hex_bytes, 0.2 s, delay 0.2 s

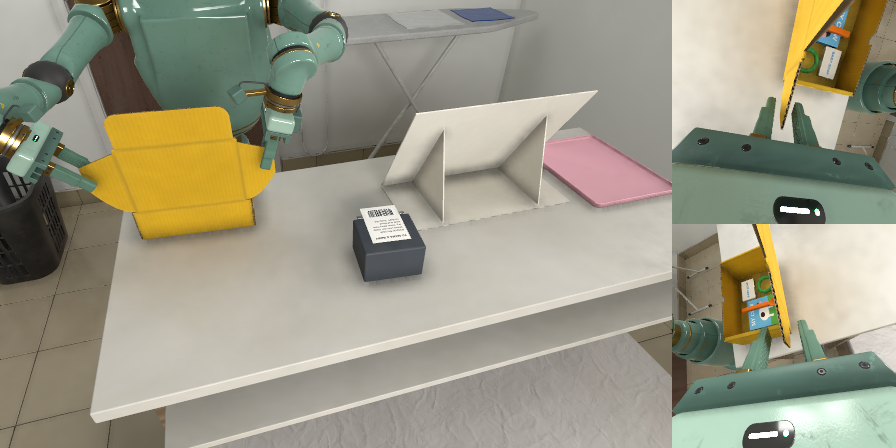R -469 442 708, 68 70 20, 19 9 -98, 38. L -144 439 771, -32 95 3, -19 -9 98, 24. Base. Camera 1400, 0 62 79, 100 1 0

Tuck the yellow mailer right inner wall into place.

7F67FA808809800804C718007FB7FE800800800D72800800800
